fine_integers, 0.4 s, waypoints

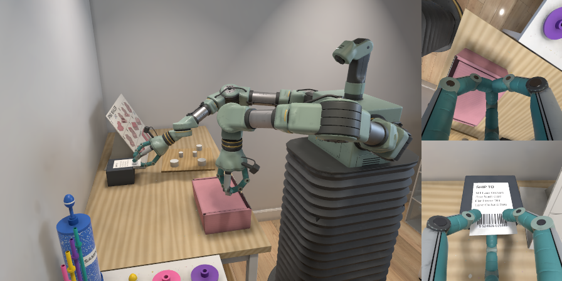R 803 -321 90, 84 -8 -54, -34 -85 -40, 37, tips 0 -27 147, 23 13 146, -23 13 147. L 530 159 169, 0 0 -100, 53 85 0, 0, tips 0 7 132, 5 -2 133, -5 -3 133. Base. Camera 781 949 677, -22 -90 -38, -97 23 -1
80341,-32101,8991,-24930,7585,-13937,3695,0,-2652,14651,2319,1325,14640,-2273,1303,14672,52978,15908,16856,8632,30188,2,0,0,667,13231,522,-220,13292,-500,-267,13314,0,0,0

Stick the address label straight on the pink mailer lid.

80348,-32106,8982,-24936,7586,-13935,2090,0,-1766,14648,1631,972,14638,-1463,888,14673,52976,15911,16857,8633,30190,3,1909,0,-1056,11708,-1876,1051,10712,1873,1046,10726,-1,-1,2
